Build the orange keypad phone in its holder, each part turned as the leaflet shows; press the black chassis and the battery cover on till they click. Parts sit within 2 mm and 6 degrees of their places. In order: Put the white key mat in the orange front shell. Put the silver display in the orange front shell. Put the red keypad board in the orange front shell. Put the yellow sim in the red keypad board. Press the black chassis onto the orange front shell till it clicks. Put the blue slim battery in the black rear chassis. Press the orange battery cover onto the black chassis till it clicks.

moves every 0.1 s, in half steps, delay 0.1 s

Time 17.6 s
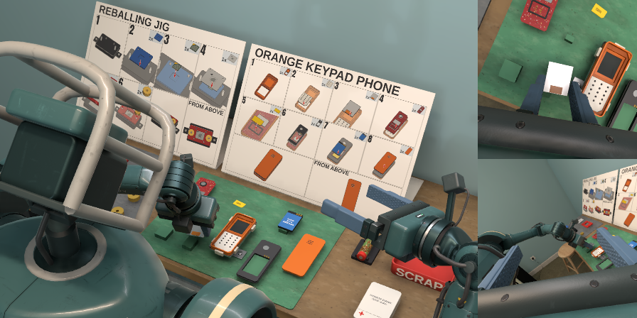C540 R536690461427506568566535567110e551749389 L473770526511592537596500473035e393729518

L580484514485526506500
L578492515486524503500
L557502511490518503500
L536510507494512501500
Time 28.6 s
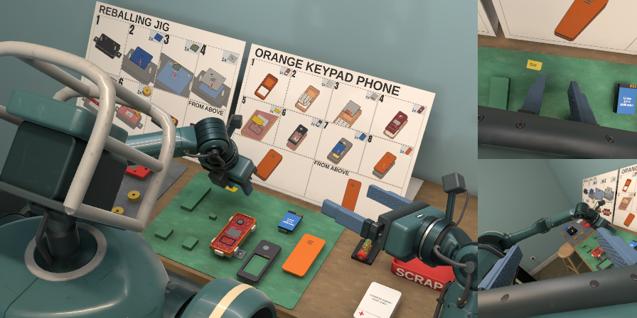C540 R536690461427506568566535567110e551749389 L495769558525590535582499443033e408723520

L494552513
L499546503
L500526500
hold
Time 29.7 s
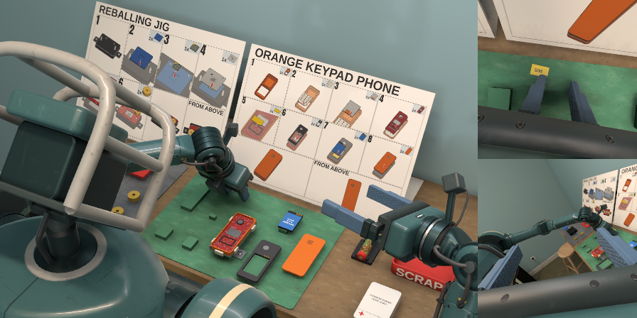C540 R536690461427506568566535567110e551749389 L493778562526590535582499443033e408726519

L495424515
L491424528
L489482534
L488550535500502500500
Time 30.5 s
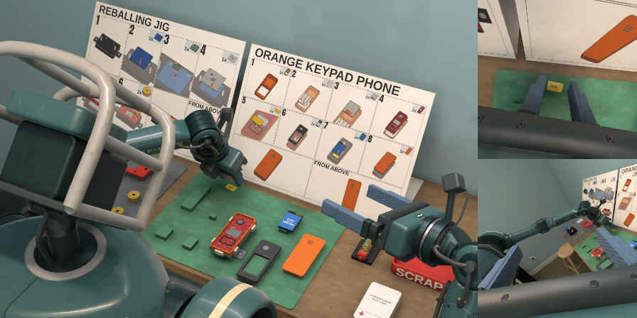C540 R536690461427506568566535567110e551749389 L490775570527590535582498442033e407724519

hold
hold
L500504500
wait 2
L500504500500500500497
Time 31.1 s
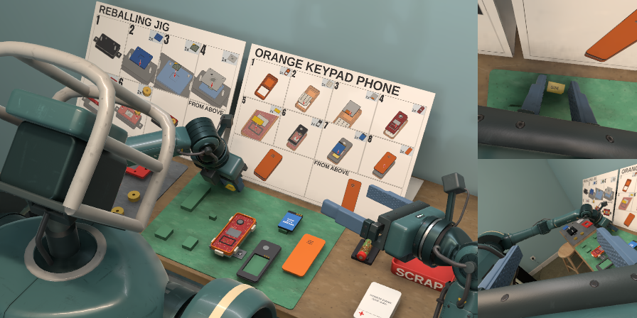C540 R536690460427506568566534567110e551749389 L490778570526590535582499442033e408725519

L500504500500500500509
L500504500500500500497
hold
hold
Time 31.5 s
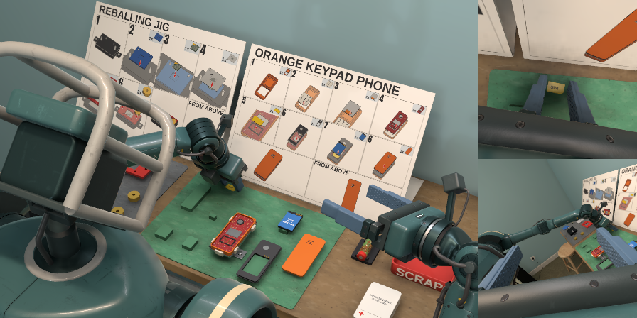C540 R536690460427506568566534567110e551749389 L490778570526590536582499442028e408725519

L498504501500500500497
hold
L498504501498500501497
hold
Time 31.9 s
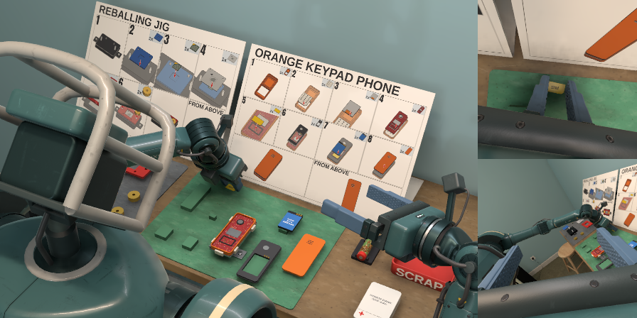C540 R536690460427506568566534567110e551749389 L490778570527590536582499442025e407725519

hold
L500504500500500500496
L500504500500500500509
hold
hold
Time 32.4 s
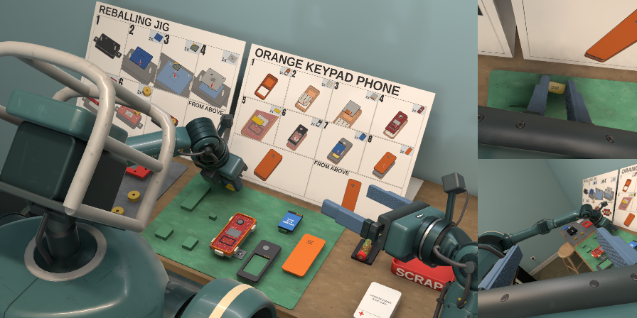C540 R536690460427506568566534567110e551749389 L490778570526590535582499442024e408725519

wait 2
L498486501
L499468494
L501454465499496498500
L499456429500492500500
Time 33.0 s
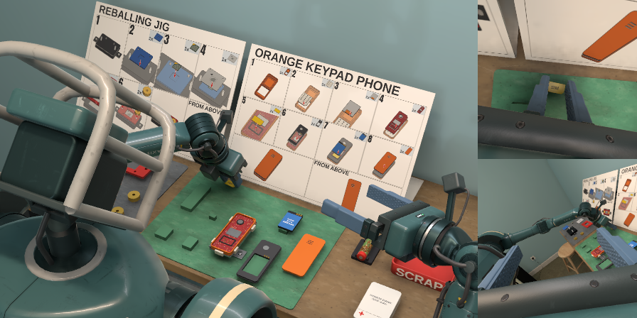C540 R536690461427506568566535567110e551749389 L490774569526590535582499442025e407724520

L497466407500492500500
L498476395500492500500
L496484389500492500500
L497488386498492501500
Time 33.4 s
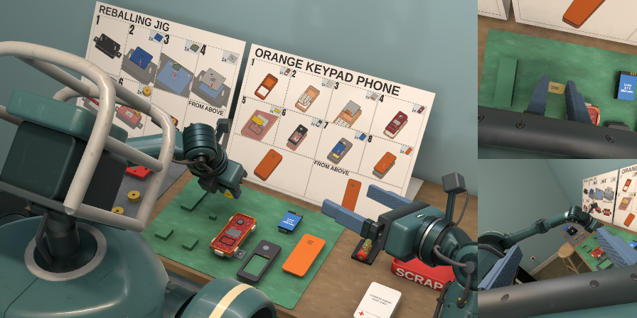C540 R536690461427506568566535567110e551749389 L490766548525589537585498447025e402724520

L499496390498494501500
L499504397500494500500
L498512420500494500500
L499520450
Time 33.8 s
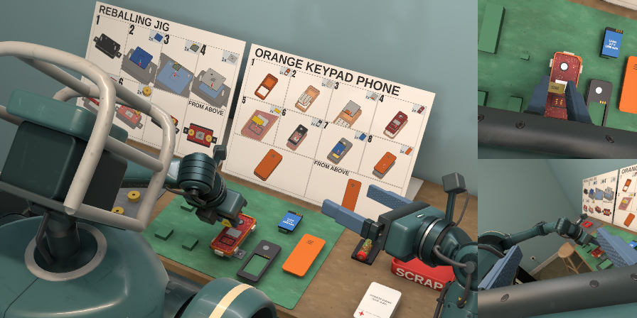C540 R536690461427506568566535567110e551749389 L489766526523589538587499451025e403728519

L500516477
L500506493
hold
hold
L500504500
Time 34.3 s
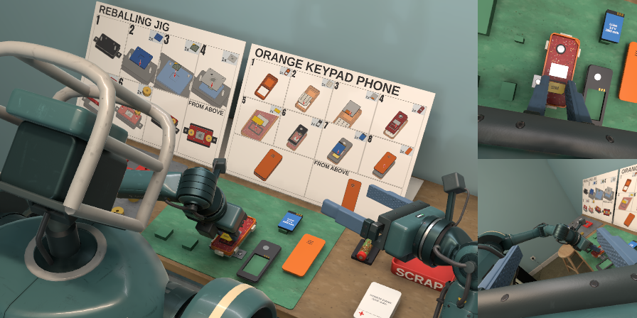C540 R536690461427506568566535567110e551749389 L489769521522590538588499452025e404730517

L500508500
L498510501
L498508501
hold
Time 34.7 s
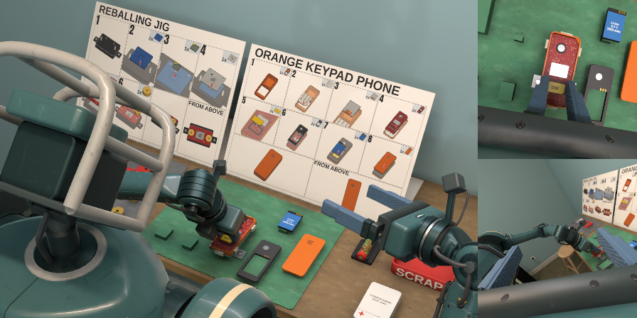C540 R536690461427506568566535567110e551749389 L489770521522590538588499452025e404731517

hold
hold
L501498502
L503498501
hold
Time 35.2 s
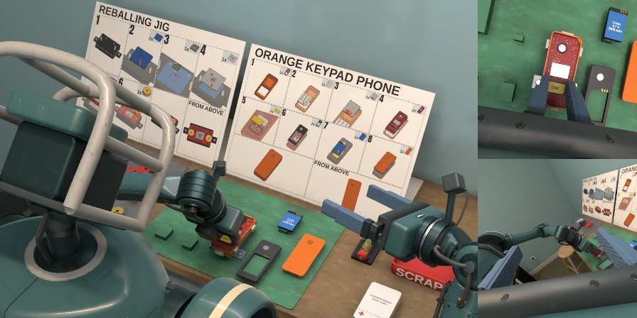C540 R536690461427506568566535567110e551749389 L489770522522590538588499452025e404731517

L500502500
hold
hold
hold
L500500500500500500514
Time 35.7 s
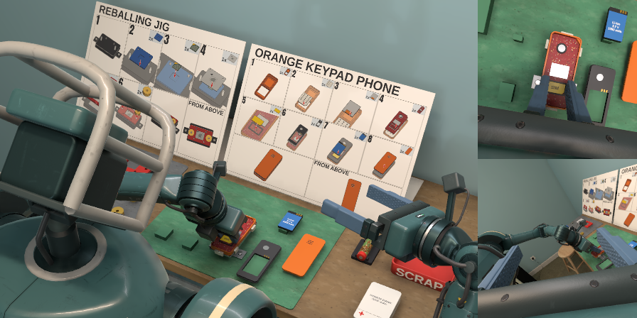C540 R536690461427506568566535567110e551749389 L489770522522590538588499452025e404731517

L500500500500500500505
hold
hold
hold
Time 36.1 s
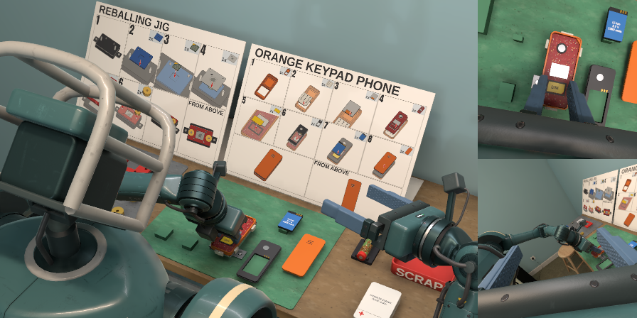C540 R536690461427506568566535567110e551749389 L489770522522590538588499452030e404731517

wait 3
L500492500500500500528
L503484498
L522478490498500501500e527486503
L542480481497500502500e550484499
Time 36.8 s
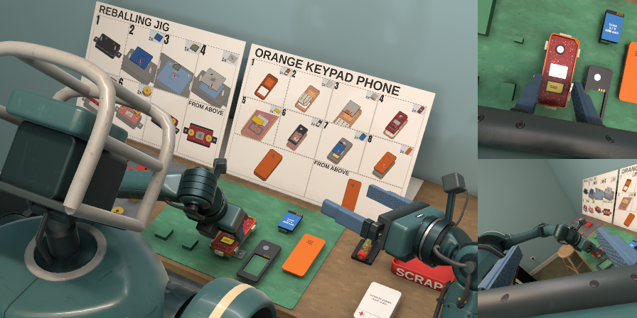C540 R536690461427506568566535567110e551749389 L490768521522590538588499452048e405730517

L559488471495500503500
L570500465495500503500
L558510472497500502500
L534514483
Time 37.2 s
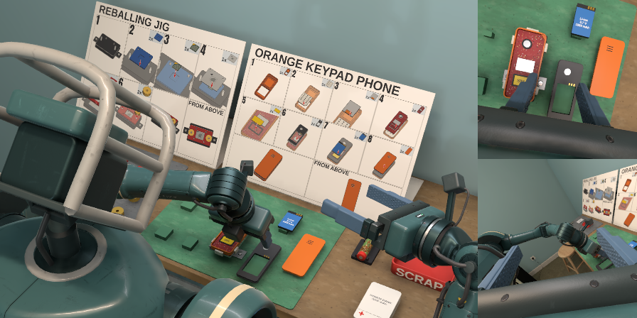C540 R536690461427506568566535567110e551749389 L503767515520592535588499452058e418728515

L517512493
hold
hold
hold
L499520498
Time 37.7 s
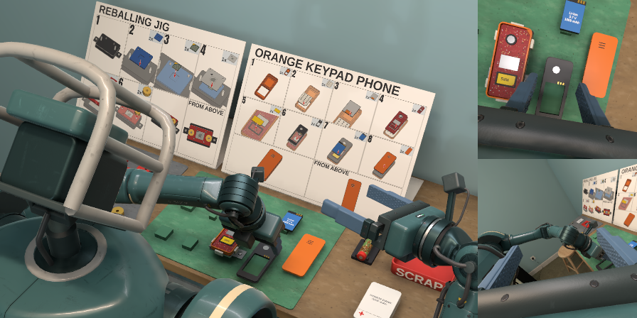C540 R536690461427506568566534567110e551749389 L506769513520592535588499452058e423728513

L500538496498500501500
L499534498
L500518500
hold
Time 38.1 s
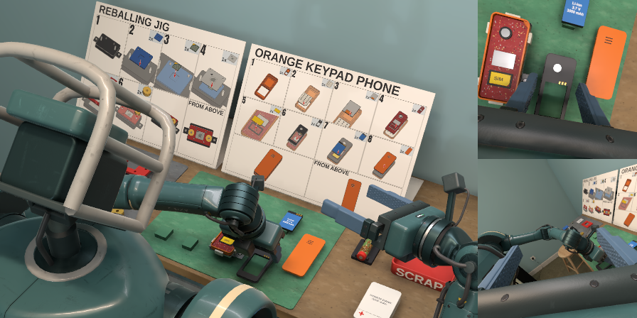C540 R536690461427506568566535567110e551749389 L506774513520592534588499452058e423731512

L500502500
hold
hold
L500500500500500500481
hold
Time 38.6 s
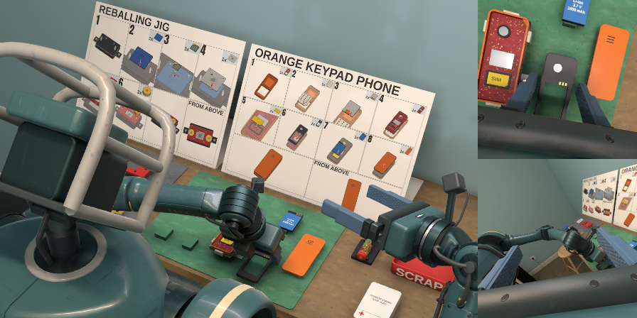C540 R536690461427506568566535567110e551749389 L506775513520592534588499452057e422731512

hold
hold
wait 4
L500492500
L497480502
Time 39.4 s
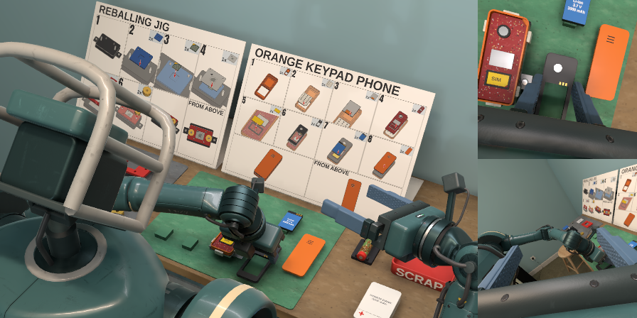C540 R536690461427506568566535567110e551749389 L506775513520592534588499452044e422731512

L486466515
L472460532
L457468550
L448480562
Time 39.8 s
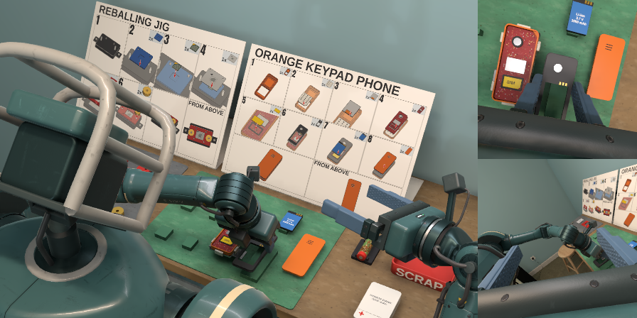C540 R536690461427506568566535567110e551749389 L503769516520592534588499452044e419728514

L455498554
L471510533
L486510515
hold
